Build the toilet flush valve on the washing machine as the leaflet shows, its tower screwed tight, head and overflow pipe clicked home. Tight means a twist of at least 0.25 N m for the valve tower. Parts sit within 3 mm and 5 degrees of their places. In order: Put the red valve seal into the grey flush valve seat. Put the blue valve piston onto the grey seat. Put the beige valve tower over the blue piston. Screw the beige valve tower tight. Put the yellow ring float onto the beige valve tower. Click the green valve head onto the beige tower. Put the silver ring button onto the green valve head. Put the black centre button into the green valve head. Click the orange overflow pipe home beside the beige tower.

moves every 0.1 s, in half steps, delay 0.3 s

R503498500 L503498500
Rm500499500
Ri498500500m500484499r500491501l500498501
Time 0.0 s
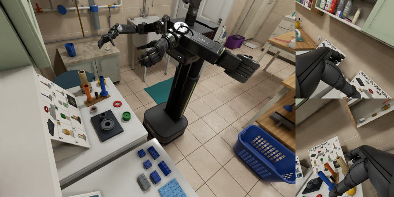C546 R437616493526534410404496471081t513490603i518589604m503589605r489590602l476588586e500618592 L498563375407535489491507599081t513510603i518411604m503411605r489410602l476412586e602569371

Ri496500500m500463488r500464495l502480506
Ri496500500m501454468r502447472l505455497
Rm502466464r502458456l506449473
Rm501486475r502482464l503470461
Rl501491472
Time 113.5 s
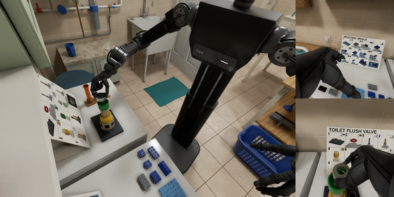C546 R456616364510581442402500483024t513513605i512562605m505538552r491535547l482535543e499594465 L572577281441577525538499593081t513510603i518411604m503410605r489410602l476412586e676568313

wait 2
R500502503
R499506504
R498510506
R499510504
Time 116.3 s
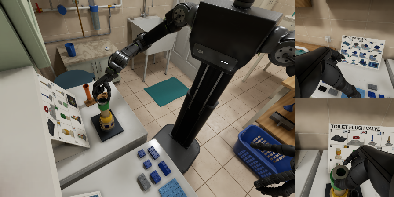C546 R456618366511581442402500482029t512510605i512565606m505538552r491536547l482535543e499593468 L572577281441577525538499592081t513510603i518411604m503410605r489410602l476412586e676568313

R454498608529518503500m500500504
R447504607529520503500m500501503r500500503l500500502e490440546
R439510603527520502500r500500502l500500501
R435516599526520501500m500500501l500500501
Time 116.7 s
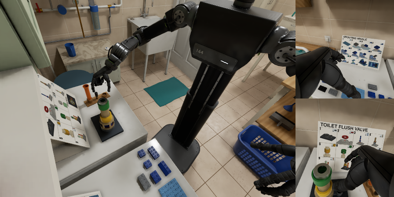C546 R452616379506587451401500488038t513504605i512574606m505536559r491535551l482533546e499586475 L572577281441577525538499592081t513510603i518411604m503410605r489410602l476412586e676568313

R432524597523520501500r500500501l500500501
R433534592521520500500r500500501l500500501
R441554583518518500500
R452576572517518499500
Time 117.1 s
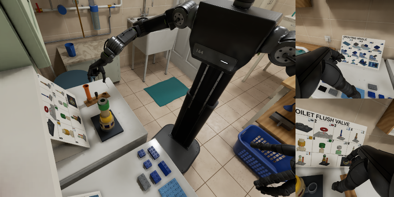C546 R440618400499594467400500502039t513504605i513574606m505537562r491534554l482533549e497575484 L572577281441577525538499592081t513510603i518411604m503410605r489410602l476412586e676568313

R471600554514516499500r500499501l501500501e509534484
R483612536511512499500
R495618522507508501500
R501612511504504501500
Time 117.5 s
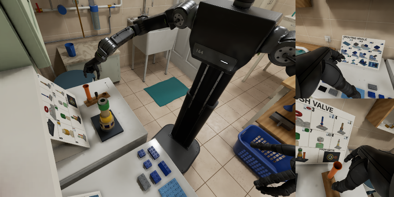C546 R430627413497597477401500511039t513504605i513574606m505536562r491534555l482533549e498576484 L572577281441577525538499592081t513510603i518411604m503410605r489410602l476412586e676568313

R503596505
R504572501502502501500
R504542501
R503518500
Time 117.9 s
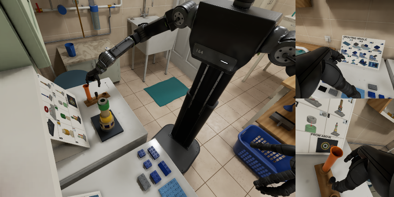C546 R428648419497598482401500517039t513504605i513574606m505536562r492534556l482533550e501585479 L572577281441577525538499593081t513510603i518411604m503410605r489410602l476412586e676568313

R502504501
hold
hold
R502510501t500504500i500496500
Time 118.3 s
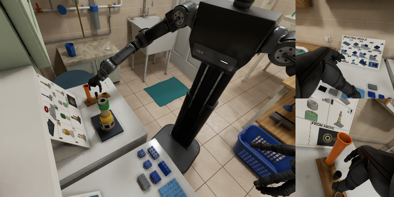C546 R428657419496598483402500518039t513504605i513574606m505536562r492534556l482533550e503591475 L572577281441577525538499593081t513510603i518411604m503410605r489410602l476412586e676568313

R502522501t500510500i500490500
R502528501t500505500i500495500l500500499
R502526501t501520497i502481497m500500498r500500498l500500498
R502516501t499500500i500498500m500500501r500501500l500499500
Rt500502500i500496500m500500501l500500501
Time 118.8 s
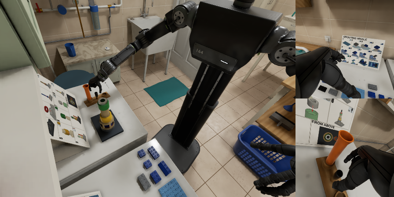C546 R428660419496598483402500518030t513510605i513568606m505536562r492534556l482533550e503593473 L572577281441577525538499593081t513510603i518411604m503410605r489410602l476412586e676568313

Rt499495501i499506501r500500501l500500501
hold
hold
R502500501t500504500i500496500
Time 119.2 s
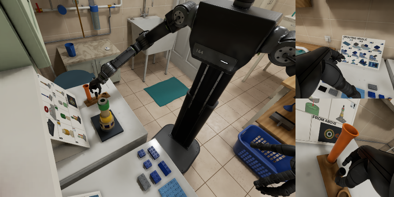C546 R428663419496598483402500518021t513516605i513561605m505536562r492534555l482532550e504594472 L572577281441577525538499592081t513510603i518411604m503410605r489410602l476412586e676568313

R502502501t500510500i500490500
Rt500514500i500487500
Rt500507499i500493499
Rt501507498i501492498m500500499r500500499l500500499
